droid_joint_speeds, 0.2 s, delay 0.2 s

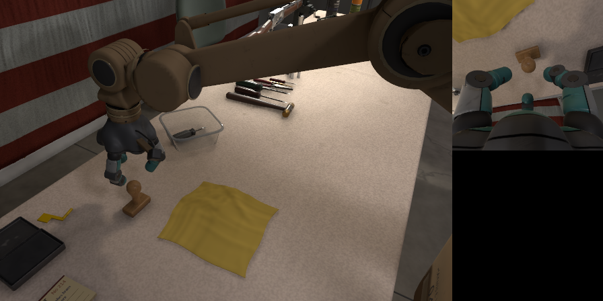R joints -7 62 111 0 87 -36, 774 87 859, 6 0 -100, 74 67 4, 56, tips 0 -38 120, 33 19 120, -33 19 120. Torso joints 29. Camera 347 454 1297, 39 -70 -60, -86 -51 3

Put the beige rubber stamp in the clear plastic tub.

[0.00, 0.01, 0.02, 0.00, 0.00, 0.00, 0.58, 0.000, 0.000, 0.000, 0.000, 0.000, 0.000, 0.000, 0.000, 0.000, 0.000]
